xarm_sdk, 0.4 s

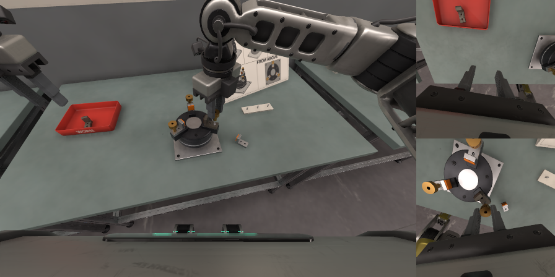R 403 -20 1016, 1 0 -100, 72 -69 1, 24. L 369 369 1083, 0 0 -100, -1 -100 0, 45. Base. Head 0 55. Camera 112 0 1295, 57 0 -82, 0 -100 0
right.set_servo_cartesian([402.5, -20.3, 1016.4, 179.5, -0.6, 46.3])
right.set_gripper_position(183)
left.set_servo_cartesian([368.9, 369.5, 1083.5, -180.0, -0.2, -0.5])
left.set_gripper_position(344)
base.move(0.0, 0.0, 0.0)
head.move(0.0, 55.1)

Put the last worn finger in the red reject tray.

right.set_servo_cartesian([402.5, -21.3, 1026.1, 179.6, -0.6, 46.2])
right.set_gripper_position(138)
base.move(-0.1, 0.0, 0.0)
